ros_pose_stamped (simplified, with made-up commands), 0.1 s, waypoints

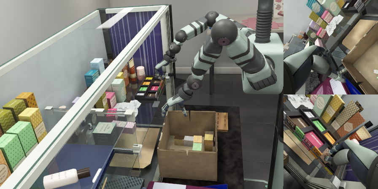R 587 -202 352, -5 13 -99, 99 12 -3, 0, tips 13 32 104, 17 45 106, 3 44 105, -10 39 102. L 436 225 368, 1 1 -100, -100 -1 -1, 81, tips 13 10 103, 18 -89 104, 3 -89 105, -11 -90 102. Base. Camera 221 1354 1093, 27 -84 -46, -96 -25 -11
right_pose: {position: {x: 0.5871, y: -0.2016, z: 0.3524}, orientation: {x: -0.664, y: -0.745, z: -0.034, w: 0.061}}
right_gripper: {position: 0.0000}
right_thumb: {thumb_x: 0.0132, thumb_y: 0.0325, thumb_z: 0.1041}
right_index: {index_x: 0.0172, index_y: 0.0447, index_z: 0.1058}
right_middle: {middle_x: 0.0030, middle_y: 0.0441, middle_z: 0.1054}
right_ring: {ring_x: -0.0104, ring_y: 0.0387, ring_z: 0.1022}
left_pose: {position: {x: 0.4362, y: 0.2246, z: 0.3683}, orientation: {x: -0.710, y: 0.704, z: -0.001, w: 0.004}}
left_gripper: {position: 0.0806}
left_thumb: {thumb_x: 0.0126, thumb_y: 0.0103, thumb_z: 0.1033}
left_index: {index_x: 0.0178, index_y: -0.0890, index_z: 0.1043}
left_middle: {middle_x: 0.0034, middle_y: -0.0895, middle_z: 0.1053}
left_ring: {ring_x: -0.0106, ring_y: -0.0901, ring_z: 0.1021}
base: {forward: 0.0000, left: 0.0000, turn_left: 0.000}

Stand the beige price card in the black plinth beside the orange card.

right_pose: {position: {x: 0.5864, y: -0.2045, z: 0.3520}, orientation: {x: -0.665, y: -0.744, z: -0.040, w: 0.050}}
right_gripper: {position: 0.0007}
right_thumb: {thumb_x: 0.0133, thumb_y: 0.0395, thumb_z: 0.1021}
right_index: {index_x: 0.0171, index_y: 0.0391, index_z: 0.1037}
right_middle: {middle_x: 0.0032, middle_y: 0.0425, middle_z: 0.1042}
right_ring: {ring_x: -0.0100, ring_y: 0.0385, ring_z: 0.1015}
left_pose: {position: {x: 0.4359, y: 0.2239, z: 0.3686}, orientation: {x: -0.707, y: 0.707, z: 0.001, w: 0.000}}
base: {forward: 0.0006, left: -0.0005, turn_left: 0.001}
